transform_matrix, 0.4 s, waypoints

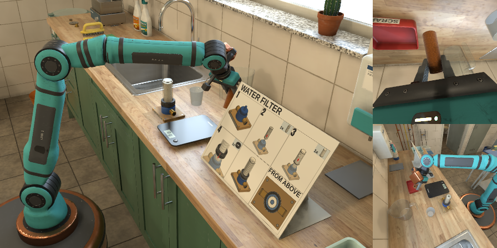R 790 -328 132, 54 15 -83, -28 96 0, 30. Base. Camera -83 -1381 771, 46 73 -50, 85 -53 0
matrix: -0.797 -0.276 0.536 0.790 -0.231 0.961 0.151 -0.328 -0.557 -0.003 -0.830 0.132; gripper: 0.030
base: 0.000 0.000 0.000

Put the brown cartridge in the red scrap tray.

matrix: -0.846 -0.438 0.306 0.799 -0.412 0.899 0.147 -0.345 -0.339 -0.002 -0.941 0.138; gripper: 0.001
base: 0.000 -0.001 0.000
